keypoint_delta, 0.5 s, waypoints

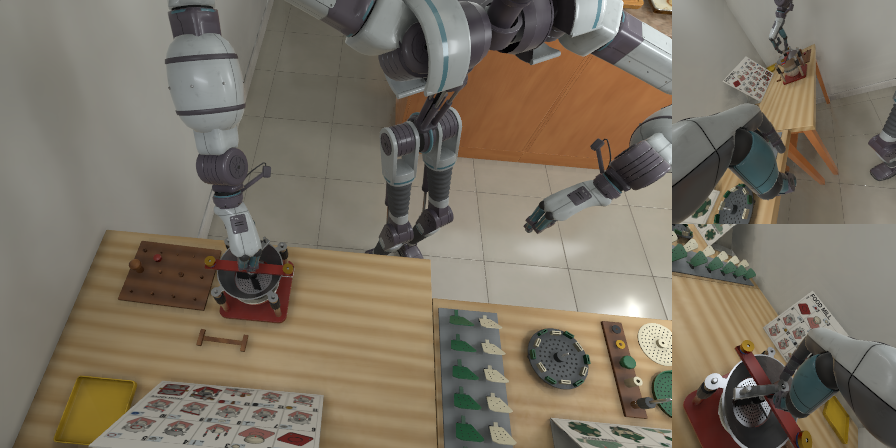R -192 903 411, -14 99 -9, 35 -3 -94, 9, tips 22 37 153, 24 76 155, 9 56 79. L 565 887 519, -3 100 1, 92 2 40, 23, tips 21 -28 153, 22 -88 154, 9 -54 93. Base. Camera 1113, 3 87 50, 100 -3 0

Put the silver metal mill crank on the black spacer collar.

R500506500503500492497500508t500512497i501489497m500499501 L500500500497500497505501501t500500500i500500500m500500500 B500500500
